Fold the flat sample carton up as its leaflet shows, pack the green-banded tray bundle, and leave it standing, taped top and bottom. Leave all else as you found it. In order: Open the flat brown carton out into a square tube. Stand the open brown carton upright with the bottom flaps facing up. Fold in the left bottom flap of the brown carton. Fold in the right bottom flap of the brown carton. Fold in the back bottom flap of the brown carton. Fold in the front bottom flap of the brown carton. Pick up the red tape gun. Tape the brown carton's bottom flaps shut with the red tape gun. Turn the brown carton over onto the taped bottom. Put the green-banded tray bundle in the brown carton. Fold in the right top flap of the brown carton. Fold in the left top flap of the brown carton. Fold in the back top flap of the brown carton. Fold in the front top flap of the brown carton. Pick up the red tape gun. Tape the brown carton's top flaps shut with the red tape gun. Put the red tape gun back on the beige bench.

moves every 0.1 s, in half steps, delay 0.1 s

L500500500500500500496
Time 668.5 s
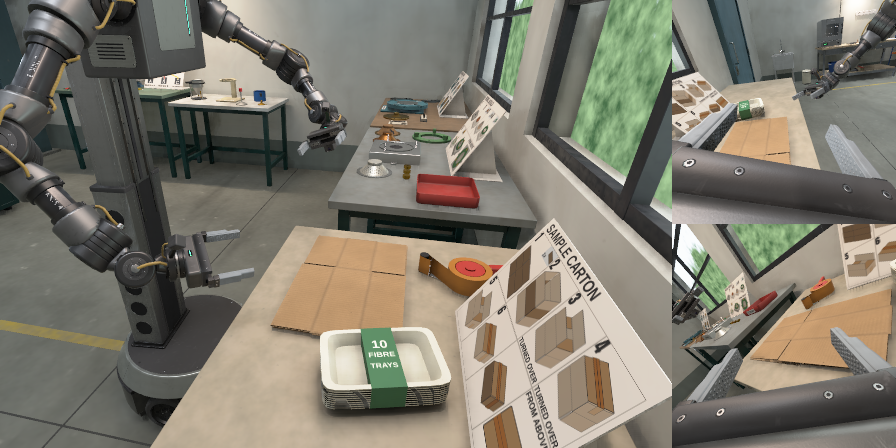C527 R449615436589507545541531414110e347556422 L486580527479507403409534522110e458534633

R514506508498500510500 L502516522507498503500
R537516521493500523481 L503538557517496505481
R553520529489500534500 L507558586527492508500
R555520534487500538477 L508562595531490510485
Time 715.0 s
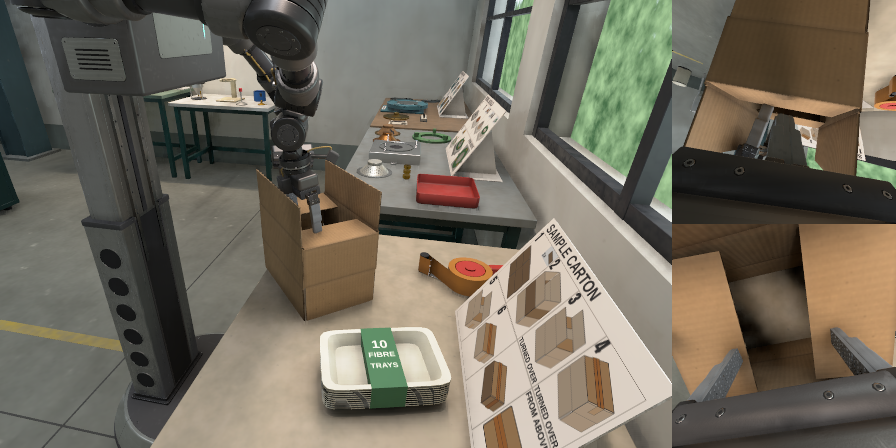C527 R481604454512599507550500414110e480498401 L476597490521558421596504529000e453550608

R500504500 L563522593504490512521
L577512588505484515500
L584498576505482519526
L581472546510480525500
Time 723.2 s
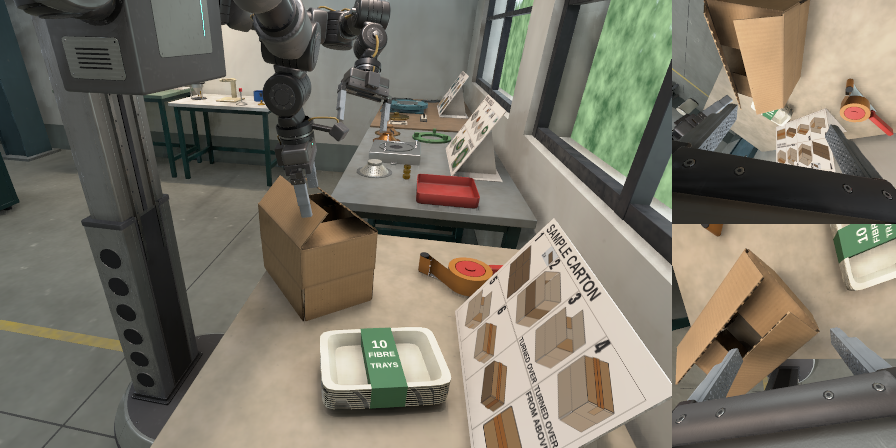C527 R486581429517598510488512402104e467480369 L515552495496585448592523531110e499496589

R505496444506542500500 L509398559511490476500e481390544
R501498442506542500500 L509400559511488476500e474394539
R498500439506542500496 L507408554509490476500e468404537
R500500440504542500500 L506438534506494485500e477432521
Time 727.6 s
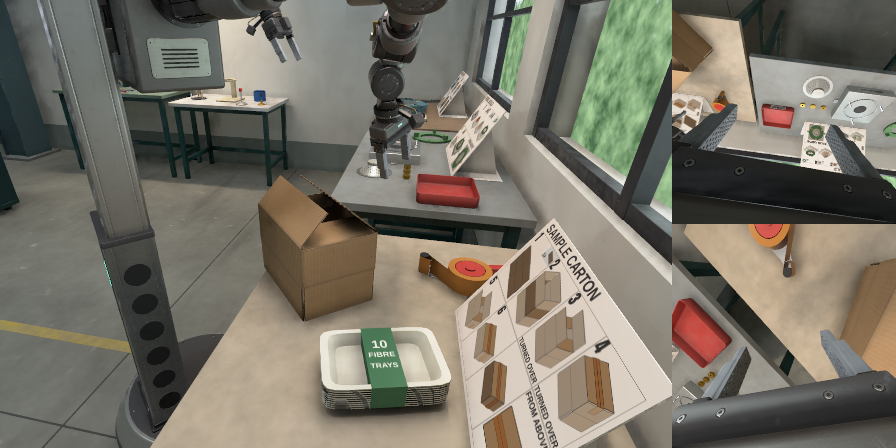C527 R536580490520596520442527423087e532483427 L454527606545588487527500596110e366471643

B501500574
R501500498 B500500569
B500500564
B501500558
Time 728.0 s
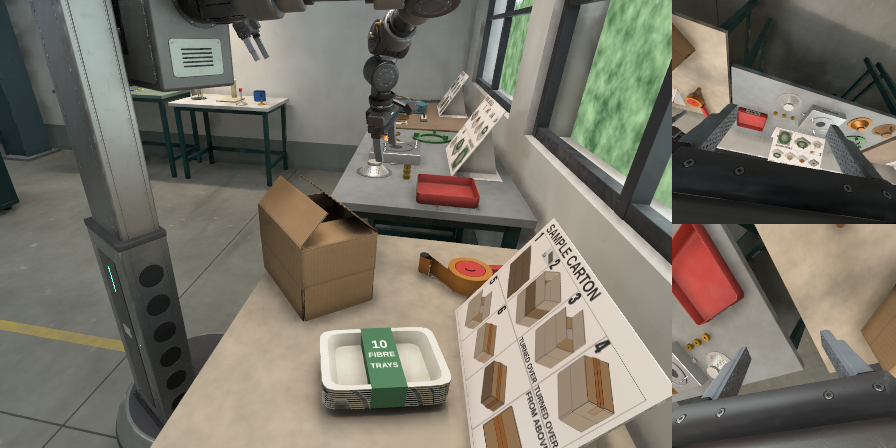C527 R533580522515596523459527413087e542483459 L428527618547588497505500600110e334471636

B501500551
R501500498 L503500499 B500500545
B500500538
B500500530
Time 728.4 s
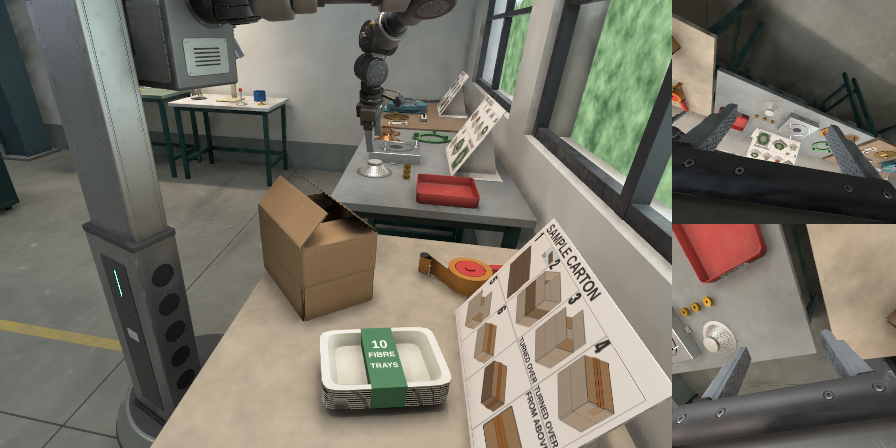C527 R526579543512596525473527408087e545483480 L409527623547588504491500600110e315471628

R501500496 B500500522
B500500513
R501500496 L503498499 B501500506
hold
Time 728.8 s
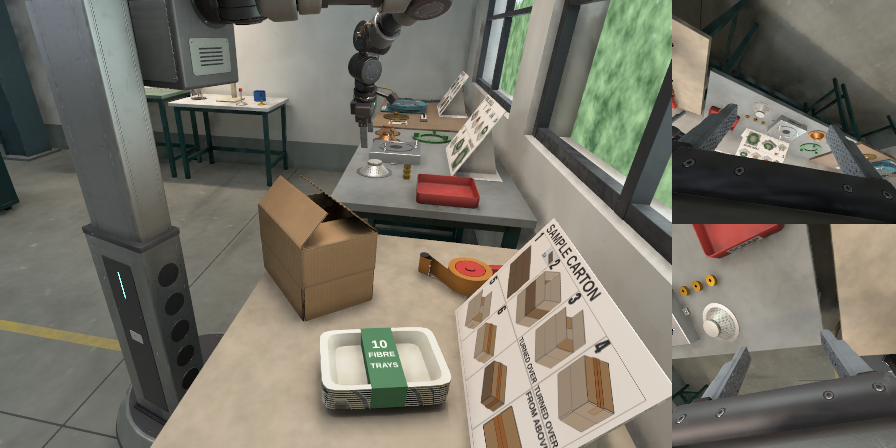C527 R523579551510596526478528406087e545483487 L401527624546588507485500599110e309471624

hold
hold
hold
L498500499
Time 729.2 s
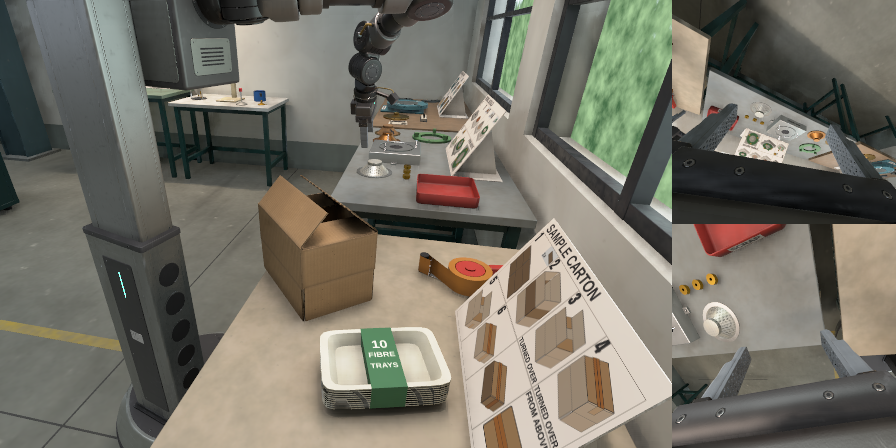C527 R523580551510596526478528406087e545483487 L402527624546588507485500599110e309471625

hold
hold
R522500487501516503500
R542498474503532503500
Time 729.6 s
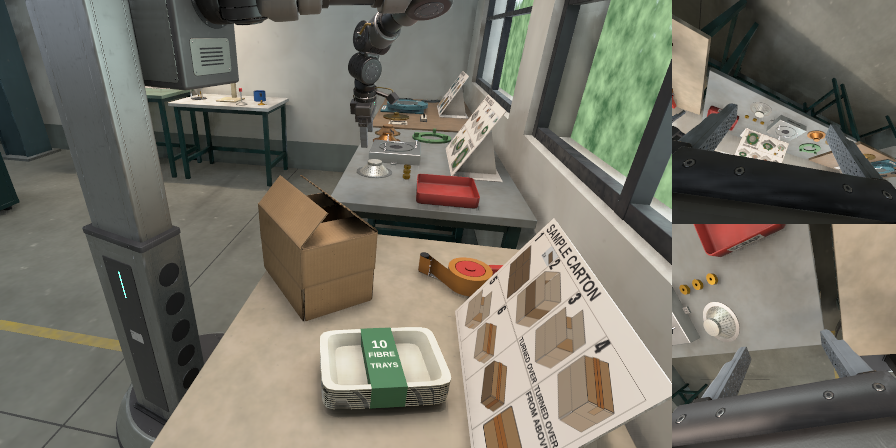C527 R523579551510596526478528407087e545483486 L401527624546588507485500599110e309471625

R558498462505542504500
R558496460505542504503
R556496462504542506500
R555496463504542506496
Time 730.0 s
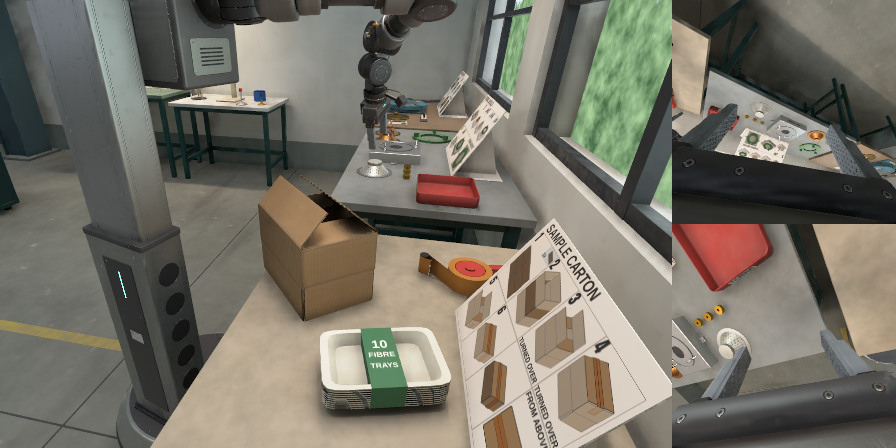C527 R534579544514596525453529417090e546484475 L402527624546588507485500599110e309471625

R554496465505542504500
R555496463503542503495
R556496462503542503500e496500460
R554496461505542504500e496500460
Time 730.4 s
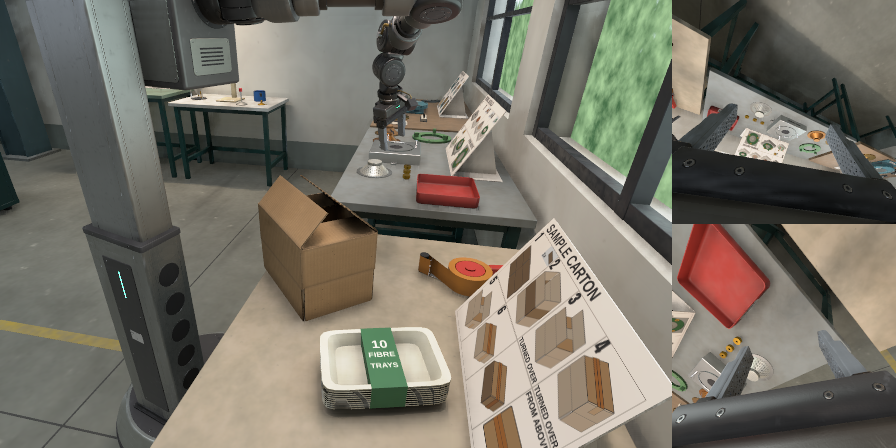C527 R545578537518596523430529435081e545485466 L401527624546588507485500599110e309471625

R554496461505542504500e494502459
R555496459505542504495e494506459
R555496459505542504500e494506461
R553498456505542504500e493506463
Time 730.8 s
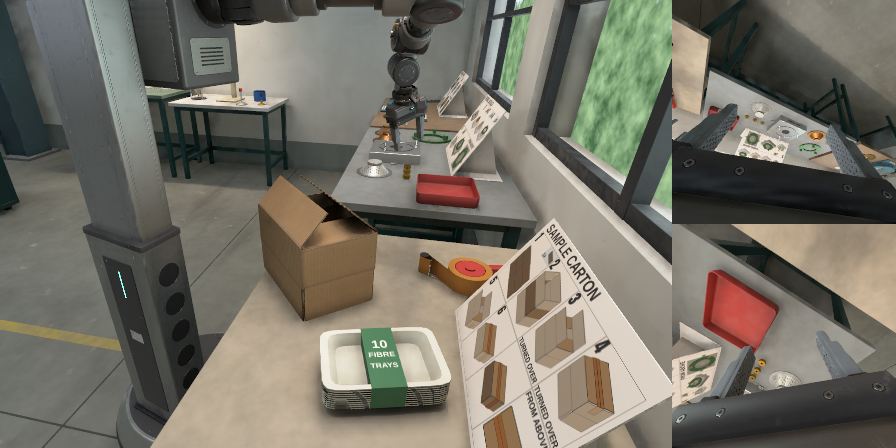C527 R556577529521595521414529458076e544486458 L402527624546588507485500599110e309471625

R553498456505542504500e492504467
R551496458507542505496
R551496458507542505500
R551496458507542503500
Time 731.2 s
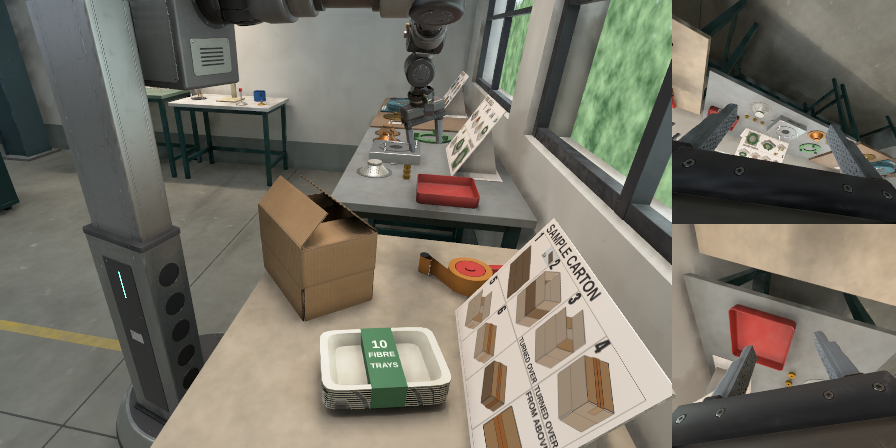C527 R566577520524595518405527485072e543487451 L402527624546588507485500599110e309471625

R551494458506542502500
R549494457506542502495
R549494457505542504500
R548494454507542505500
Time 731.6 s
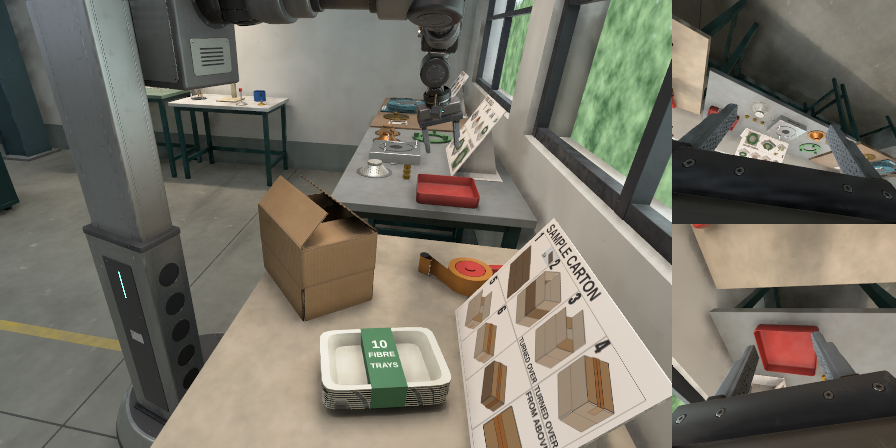C527 R576576512526595515404524514067e541488446 L402527624546588507485500599110e309471625

R548492454507542503500
R547494452506542502496
R547494452506542502500
R547494452507542503500
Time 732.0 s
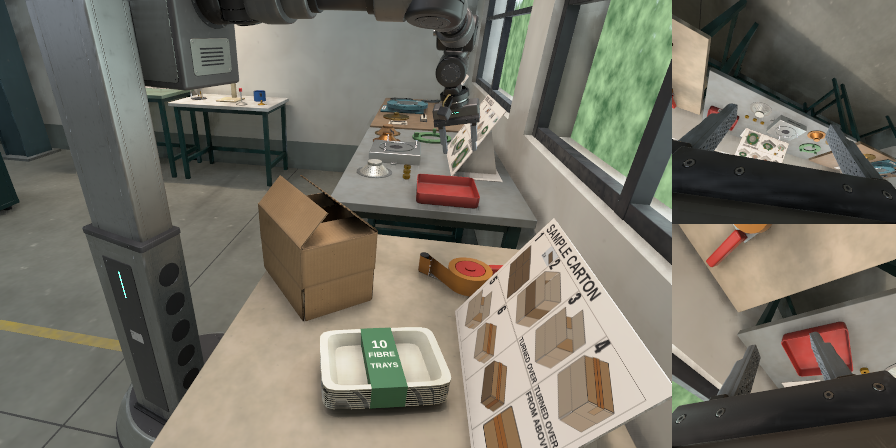C527 R585575503528595512411521542063e540488443 L402527624546588507485500599110e309471625

R547494452508542501500
R545492451508542501500
R544490448508542501500
R544490448507540503503
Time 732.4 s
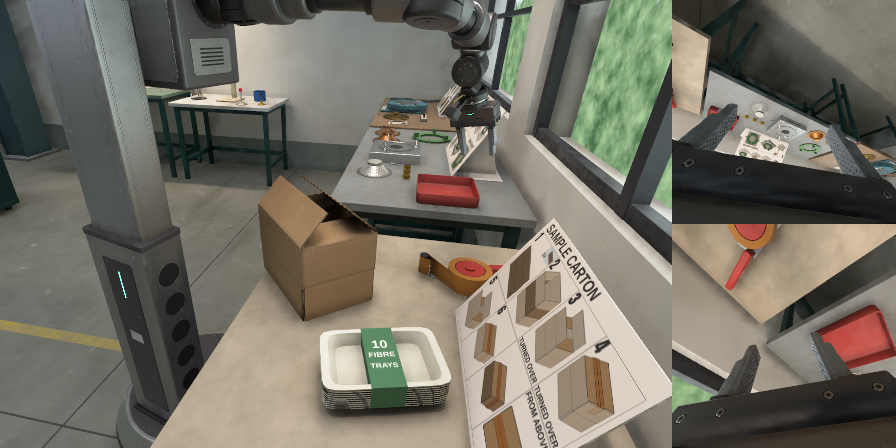C527 R594573493529595509427516566063e539489440 L402527624546588507485500599110e309471625

R542492448506540502500
R539492449506542500500
R539492449508542501495
R539490449508542501500
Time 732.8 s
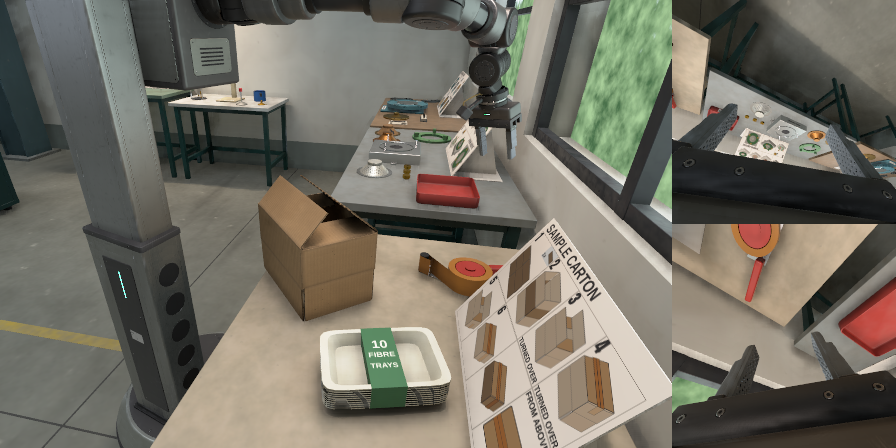C527 R602572483530595505448512585066e539489439 L402527624546588507485500599110e309471625

R539490449508542501500
R535490449509542499500
R536488447509542499500
R534488445507542498500
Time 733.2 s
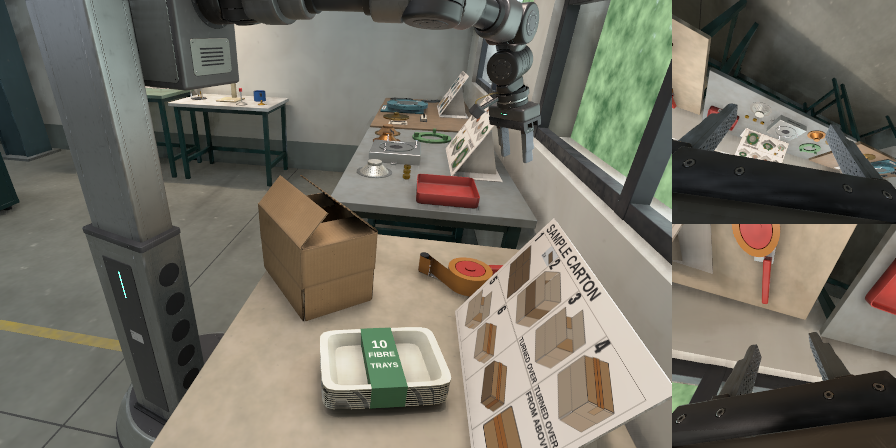C527 R609570473530595503474506596060e539489439 L402527624546588507485500599110e309471625

R534486447506542500500
R530488450506538500500
R519492467504526500500
hold
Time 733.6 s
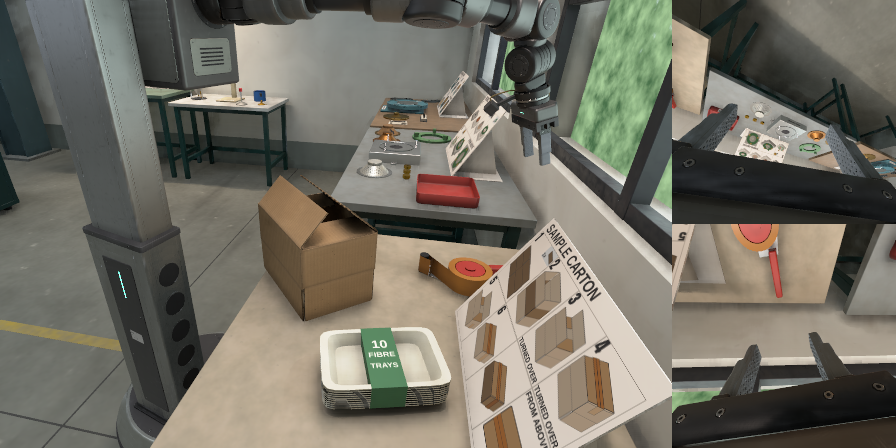C527 R615568462530595499500501600060e539488440 L402527624546588507485500599110e309471625

hold
hold
hold
R500504500 L500504500
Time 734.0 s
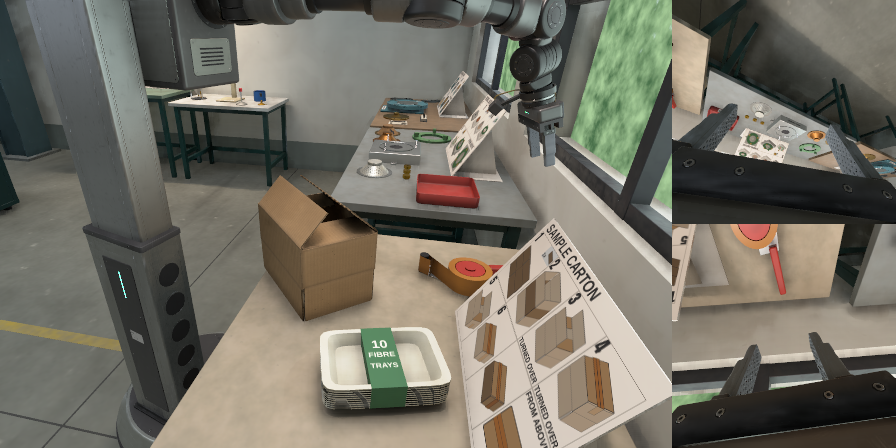C527 R616568462531595499503501600060e539488440 L402527624546588507485500599110e309471625

R500514500e500514500 L500514500e500514500
R500526500e501528498 L500526500e500526500
R500536500e499540497 L500536500e500538500
R500544500e500544500 L500544500e500544500
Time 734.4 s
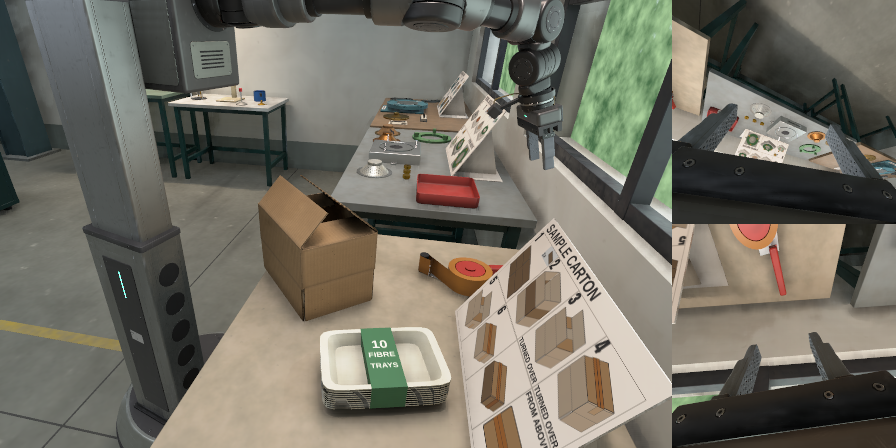C527 R616571462531595499502501600060e539493440 L402530624546588507485500599110e309475625

R500554500e500548500 L500554500e499552502
R500556500e500550500 L500558500e499554502
R499554502e500550500 L500556500e500554500
R499548502e500548500 L498550499e500550500
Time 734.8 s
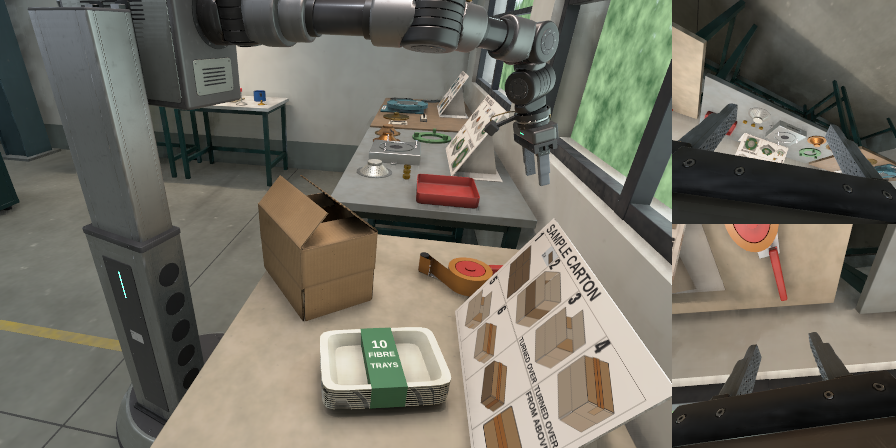C527 R616582462531595499503501600060e539502441 L402541624546588507485500599110e310486625

R500546500e500548500 L498546499e498548499
R501546498e501548498 L498546499e500546500
R500548500e500548500 L500548500e500548500
R500550500e500548500 L500548500e500548500
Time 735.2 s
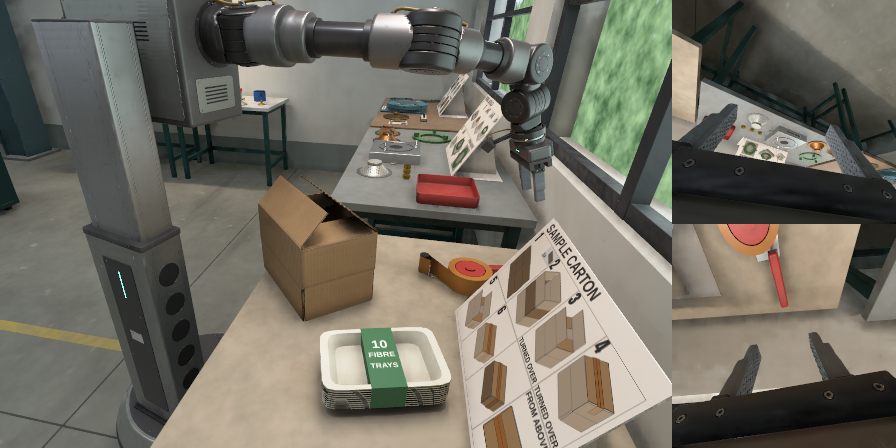C527 R616591462531595499502501600060e539512441 L401550624546588507485500599110e309495625

R500550500e499548497 L500548500e500548500
R500548500e499548497 L500548500e500548500
R500548500e499548497 L500548500e500550500
R498548499e499548497 L500548500e500550500
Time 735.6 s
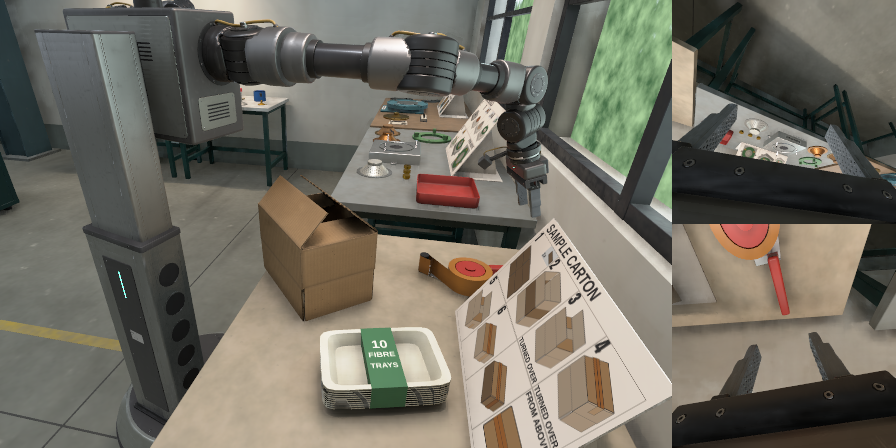C527 R616601462531595499502501600060e539521441 L402560624546588507485500599110e309505625

R498546499e499548497 L498548499e500548500
R500544500e499548497 L500546500e500546500
R500548500e500548500 L500548500e500548500
R500550500e500548500 L500548500e500548500
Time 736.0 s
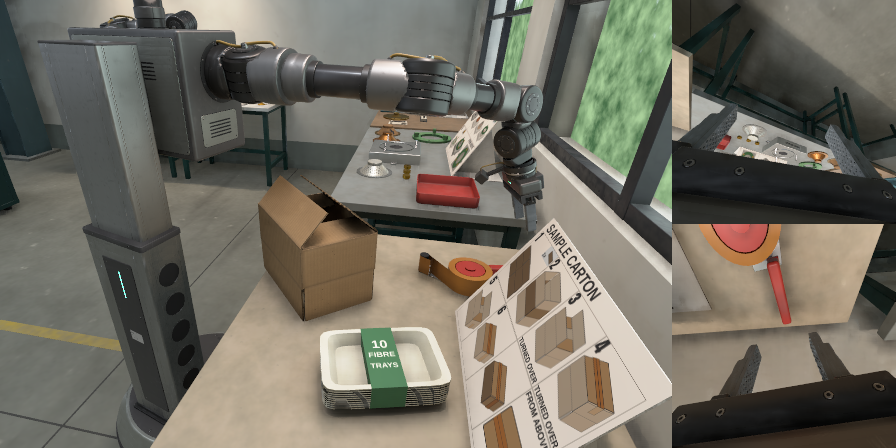C527 R616610462531595499502501600060e539531441 L402569624546588507485500599110e309514625

R500548500e500548500 L500548500e500548500
R500546500e501548498 L499548502e500548500
R500544500e499548497 L497546501e500546500
R500538500e499548497 L498540499e500544500
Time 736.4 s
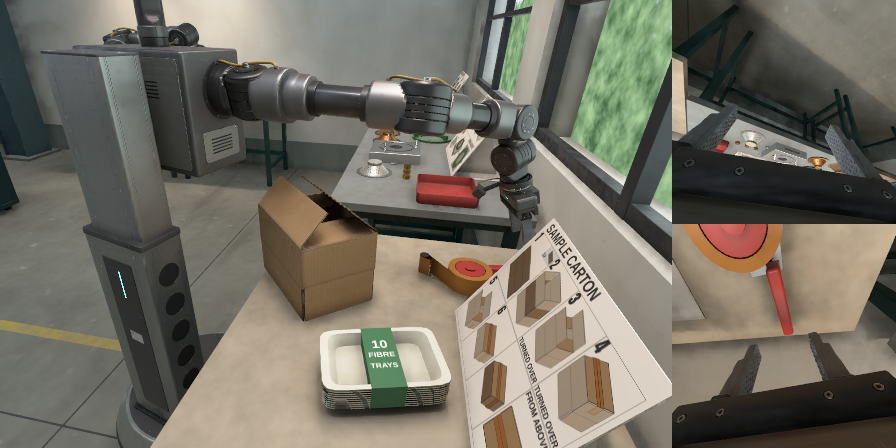C527 R616619462531595499502501600060e539540441 L402579624546588507485500599110e309524625

R500528500e499540497 L498528499e501534498
R498518499e499526497 L500518500
hold
hold
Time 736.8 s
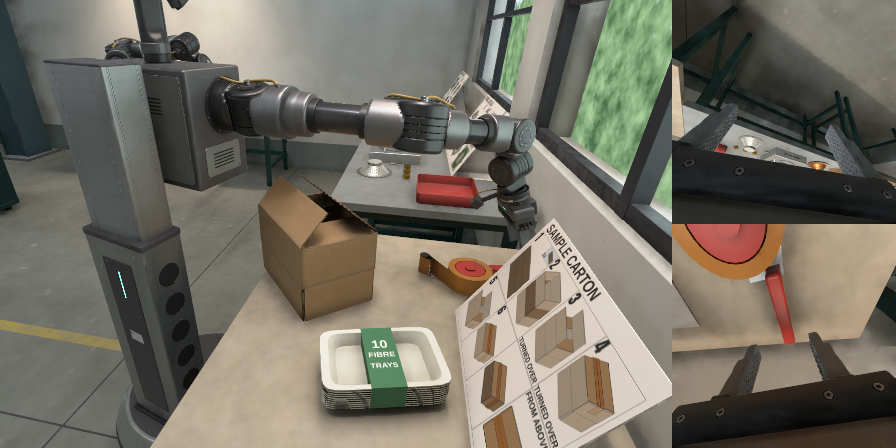C527 R616625462531595499502501600060e539546440 L402584624546588507485500599110e309528625

hold
R500502500
hold
hold
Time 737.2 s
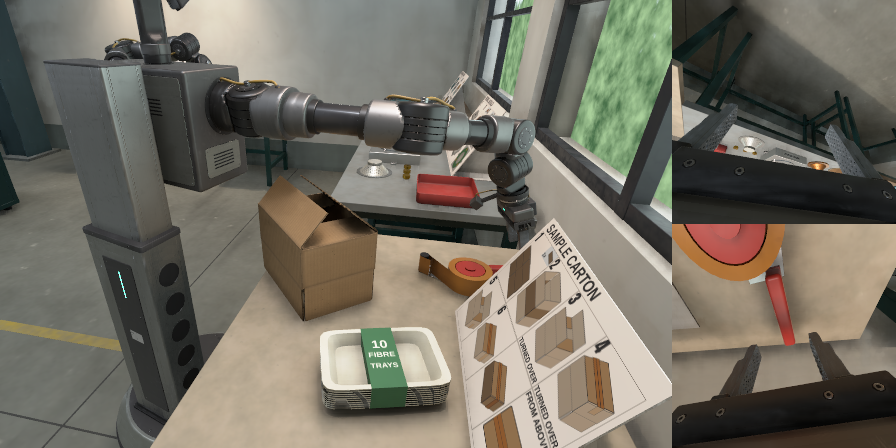C527 R616625462531595499502501600060e539546440 L402584624546588507485500599110e309528625

R500524500502500501500
R497554501
R498576499
R499580502
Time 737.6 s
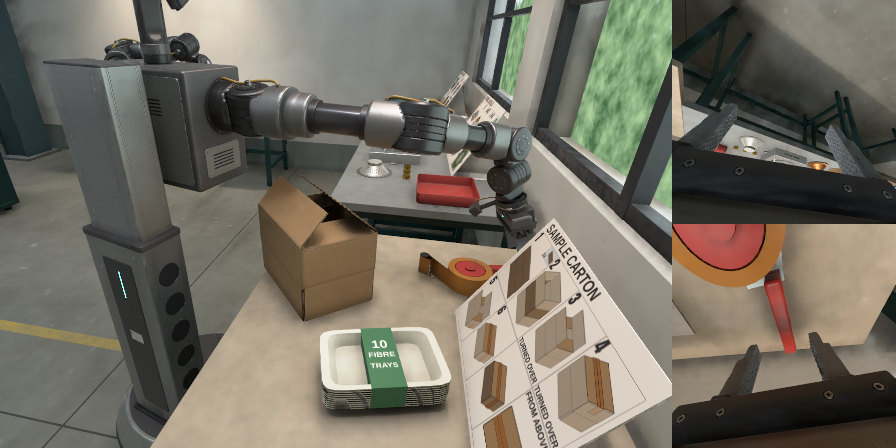C527 R615633462530595499503500600060e540547442 L401584624546588507485500599110e309528625

R499572502
R497564501
R497554501
R500544500501500498500
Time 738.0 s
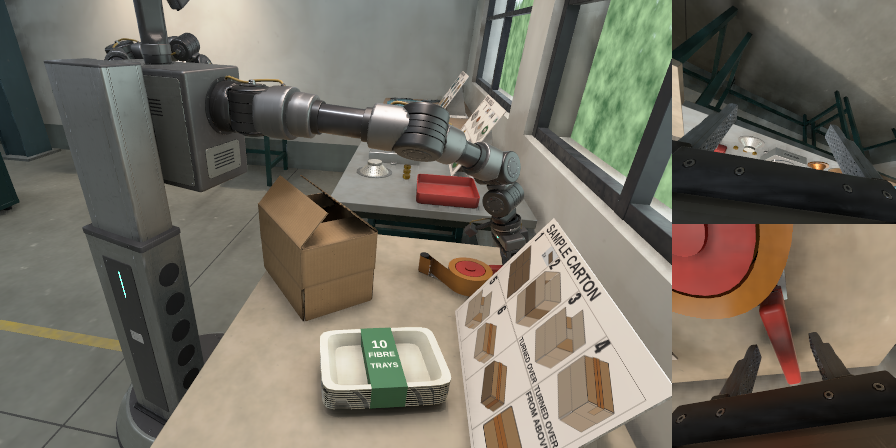C527 R615646462530595499503500600060e542550447 L401584624546588507485500599110e309528625

R502528501
hold
hold
hold
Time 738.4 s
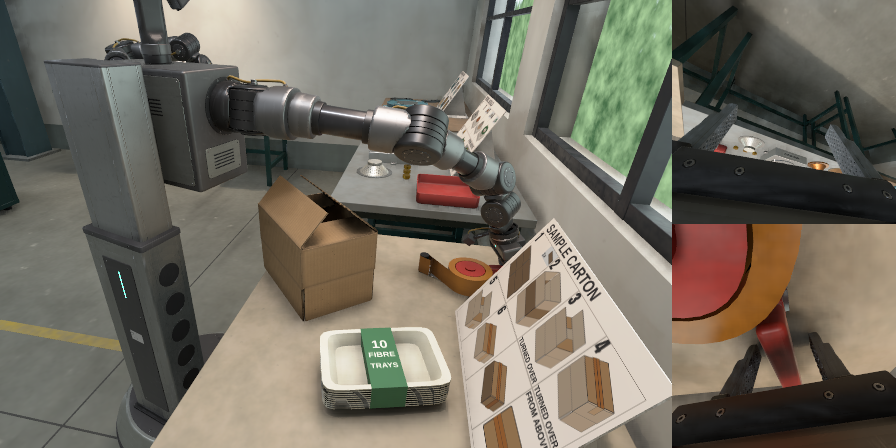C527 R616650462531595499503500600060e542551449 L402584624546588507485500599110e309528625

hold
hold
R502500501
hold
hold
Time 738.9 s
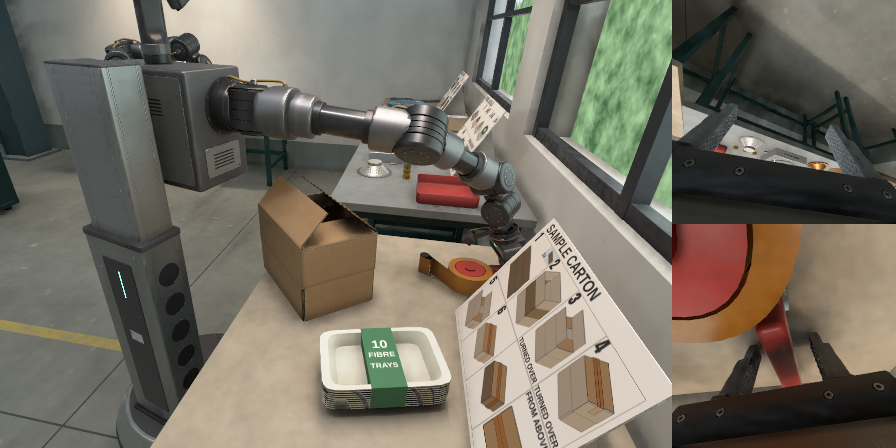C527 R616650462531595500503500600060e542552449 L402584624546588507485500599110e309528625

hold
R500500500500500500460
R500500500500500500460
R500500500500500500460
R500500500500500500460
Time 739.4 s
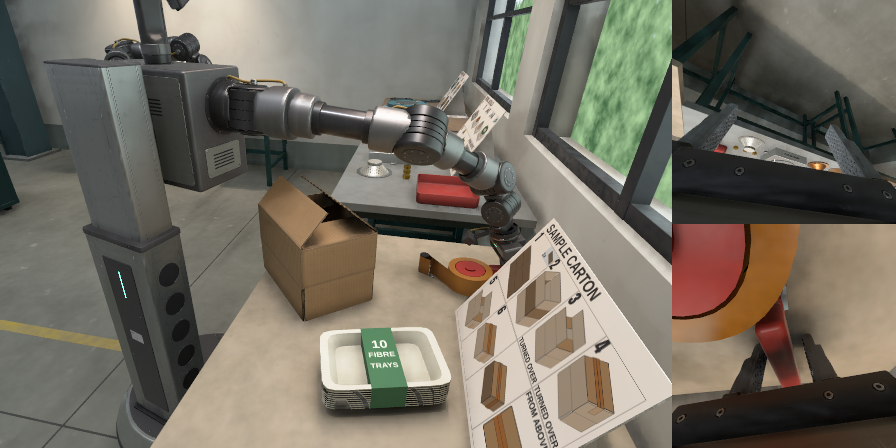C527 R616650462531595500503500600030e542552449 L402584624546588507485500599110e309528625

R500500500500500500470
hold
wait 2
R498480499
R498462499
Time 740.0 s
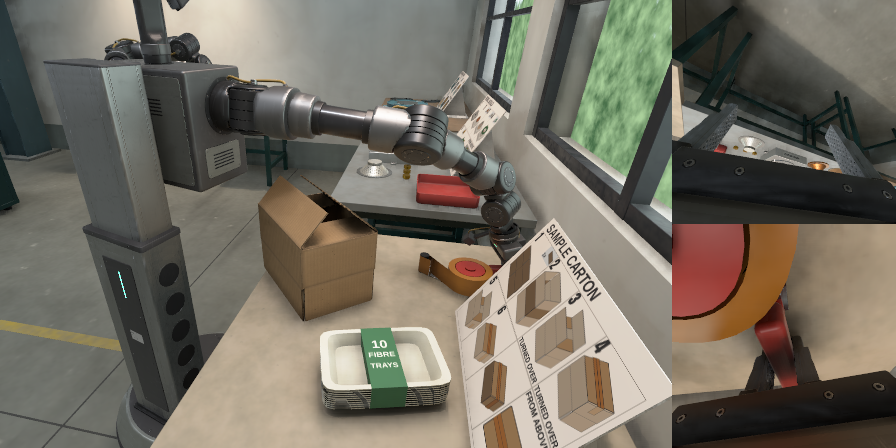C527 R616650462531595499503500600022e542551448 L402584624546588507485500599110e309528625

R498444499
R498432499
R497424501
R500426500
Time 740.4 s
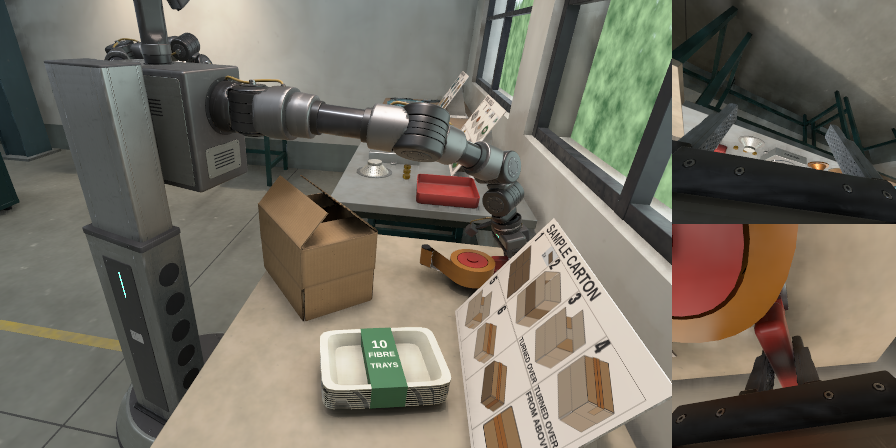C527 R616639462532595500502499600022e540548443 L402584624546588507485500599110e309528625

R500450500
hold
hold
R497498501
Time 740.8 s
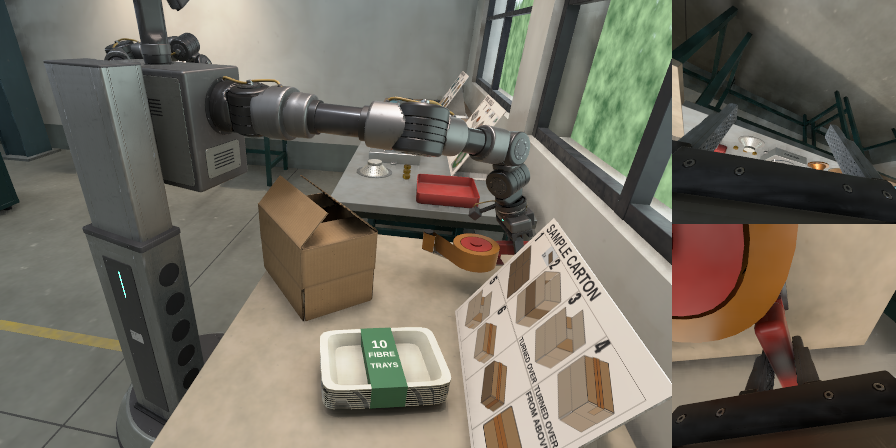C527 R616631462532595500502499600022e540547441 L402584624546588507485500599110e309528625

R497496501500500504500
hold
hold
R496498499499500504500
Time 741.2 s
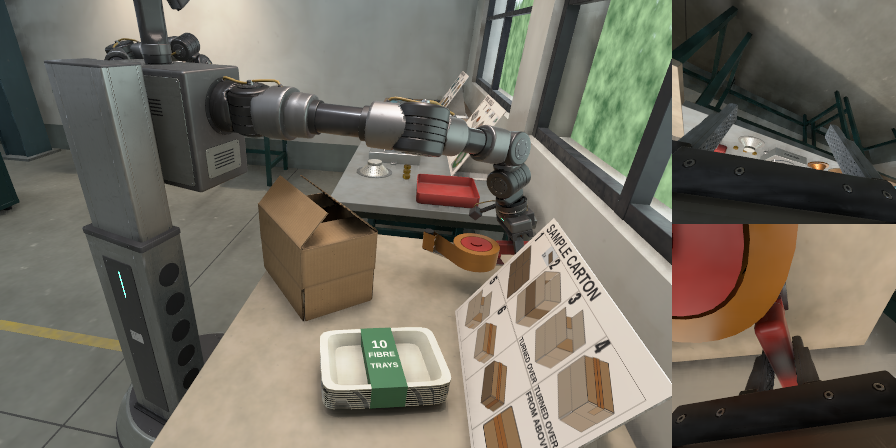C527 R616631462531595500503499600022e540547442 L402584624546588507485500599110e309528625

hold
hold
R497494501 L498498499
R497486501e500490500 L498490499e500490500
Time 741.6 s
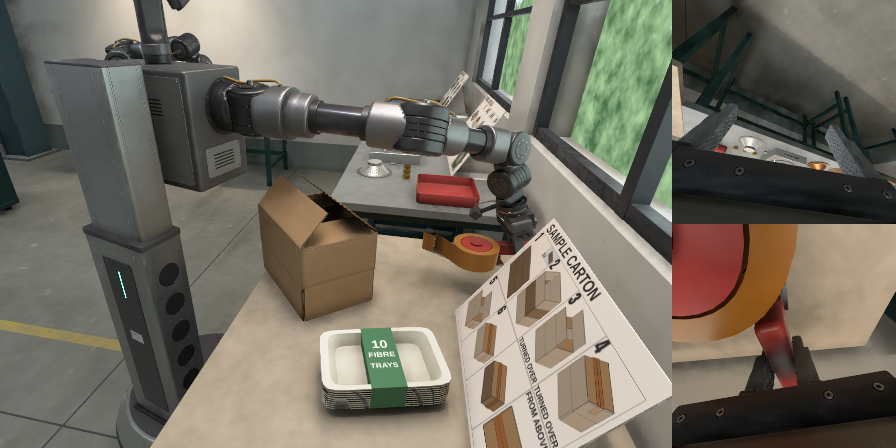C527 R616631462531595500503499600022e540547442 L402584624546588507485500599110e309528625

R497476501e500478500 L498480499e500478500
R498466499e500466500 L498468499e500468500
R497456501e500462500 L498458499e502460501
R497450501e500460500 L498454499e502460501
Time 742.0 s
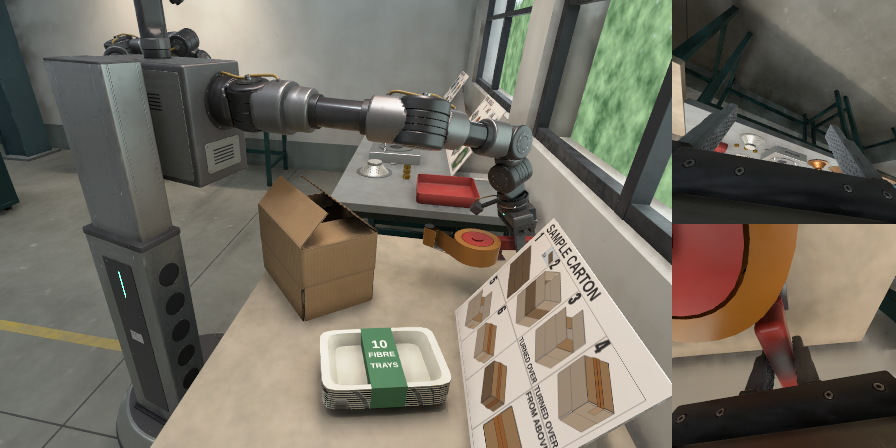C527 R616626462531595500503499600022e540542441 L402578624546588507485500599110e309523624

R496452500e500460500 L499458502e502460501
R496456499e500460500 L499460502e500462500
R497460501e501462503 L498462499e500462500
R499464502e501464503 L498466499e501464503
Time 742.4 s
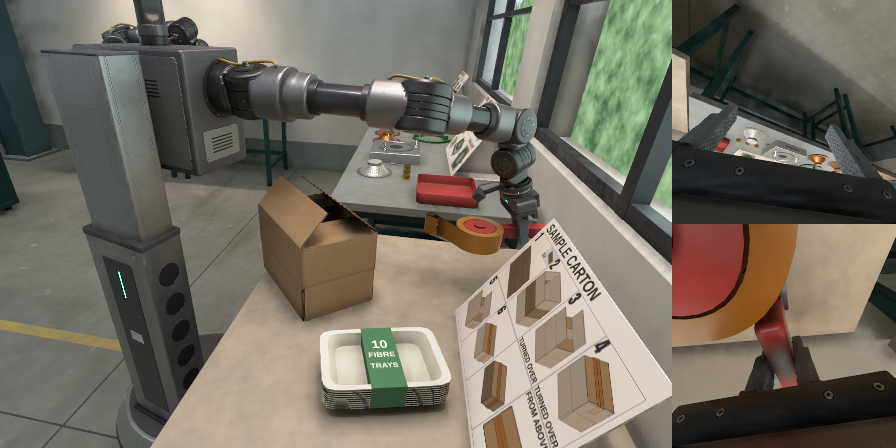C527 R616617462531595500503499600022e540535441 L402570624546588507485500599110e309515624

R497464501e501464503 L498466499e500466500
R498464499e501464503 L497468501e501466503
R497460501e501462503 L497464501e500464500
R496462499e501462503 L497466501e500464500
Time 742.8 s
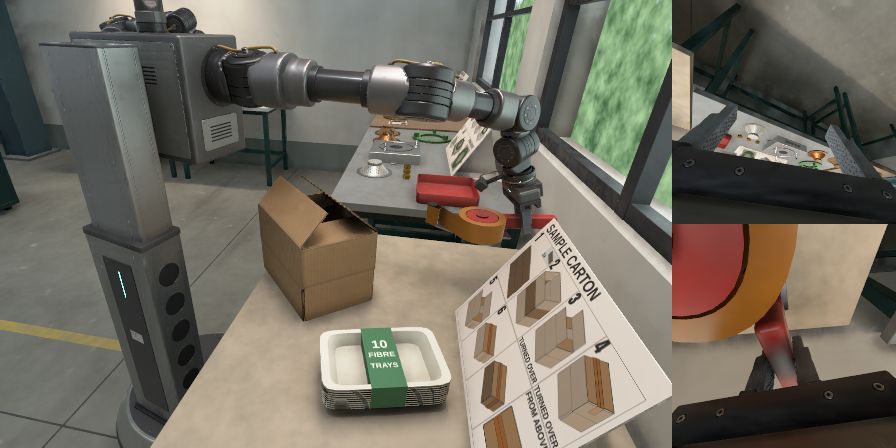C527 R616611462531595500503499600022e540528441 L402563624546588507485500599110e309508624

R497462501e499462502 L498466499e500466500
R498464499e501464503 L498468499e501466503
R497460501e501462503 L500464500e502466501
R496460499e501462503 L500464500e502464501
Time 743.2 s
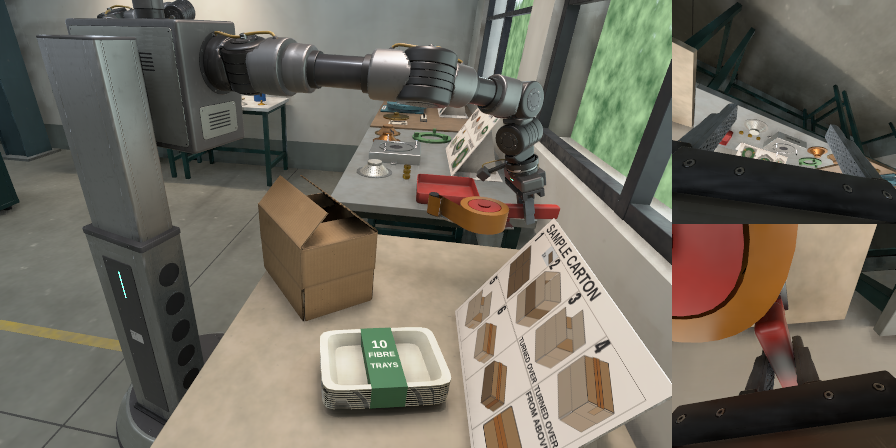C527 R616604462531595500503499600022e540521441 L402557624546588507485500599110e309502624

R497462501e499462502 L498464499e500466500
R498464499e501464503 L497466501e499466502
R497464501e501464503 L497466501e499466502
R496464500e501464503 L497468501e499466502
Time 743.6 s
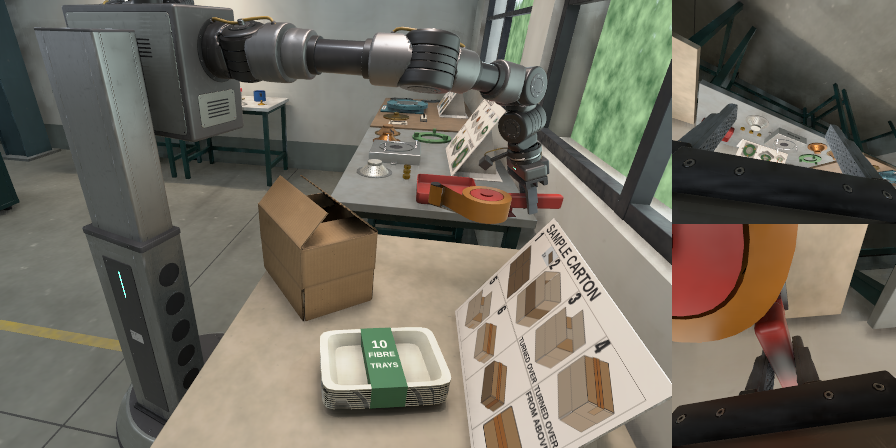C527 R616597462531595500503499600022e540514441 L402550624546588507485500599110e309495624

R497462501e501462503 L498466499e500466500
R498462499e501462503 L498466499e501464503
R497460501e501462503 L498464499e500464500
R496464500e501464503 L498466499e501466503
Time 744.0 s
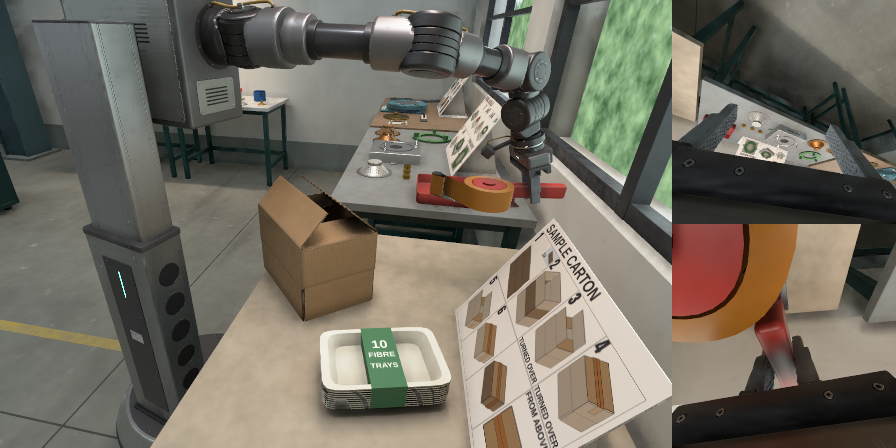C527 R616591462531595500503499600022e540508441 L402543624546588507485500599110e309488624

R497460501e499462502 L497464501e500464500
R498462499e501462503 L497466501e500464500
R498462499e501464503 L497466501e501464503
R497462501e501462503 L498464499e502466501
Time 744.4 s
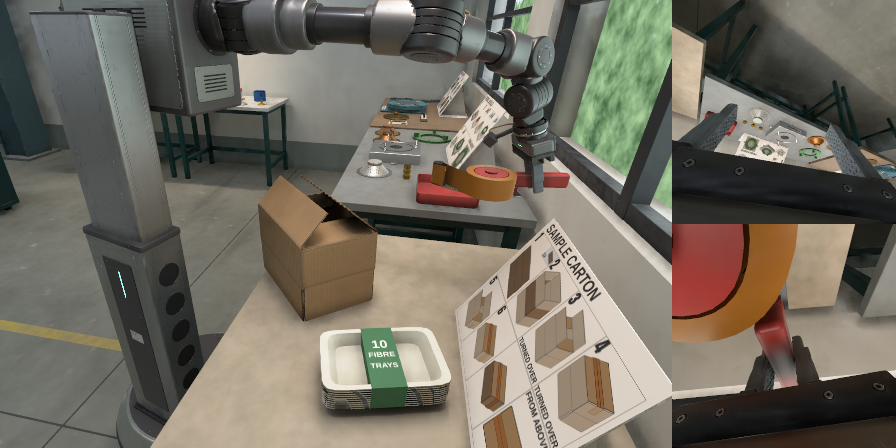C527 R616584462531595500503499600022e540501441 L402536624546588507485500599110e309481624

R496462499e501460503 L500464500e502464501
R497460501e501460503 L500464500e501462503
R497462501e501460503 L498466499e500464500
R496468499e501464503 L497470501e499468502
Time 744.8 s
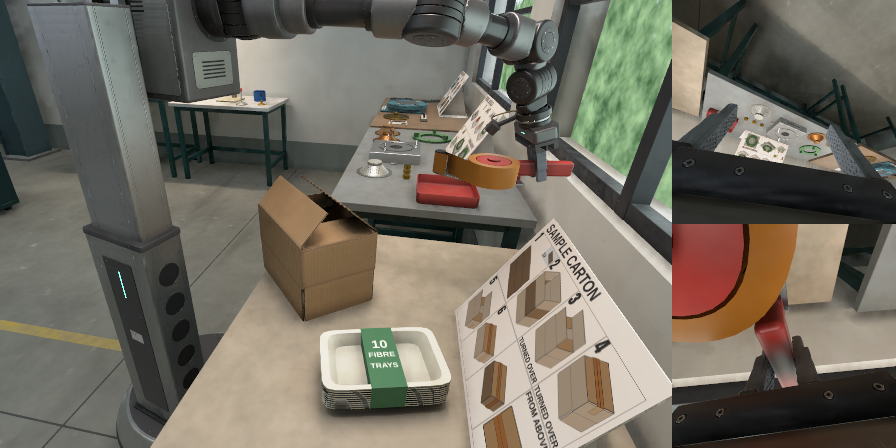C527 R616577462531595500503499600022e540494441 L402529624546588507485500599110e310474624

R497476501e500468504 L497480501e499476502
Re502480507
hold
hold
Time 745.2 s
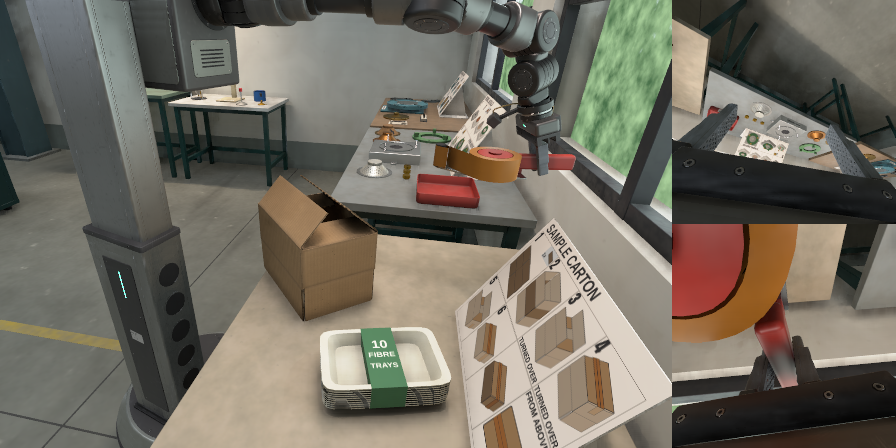C527 R616575462531595500503499600022e540490442 L402527624546588507485500599110e309471625

hold
L498498499
hold
R489494528504492500500 L515514495499508497500
R479490569514480497500 L541540488496520494500
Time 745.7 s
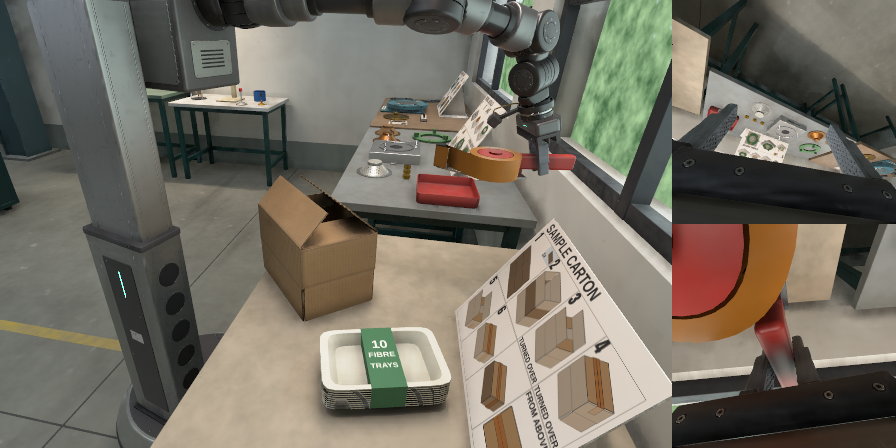C527 R616575462531595500502499600022e540490441 L402527624546588507485500599110e310472625

R470486600520472493500 L560562478494530489500
R465482611523468492500 L566568474494532487500
R463478612523468492500 L564570467497534486500
R460474609524466492500 L563568460498532484500
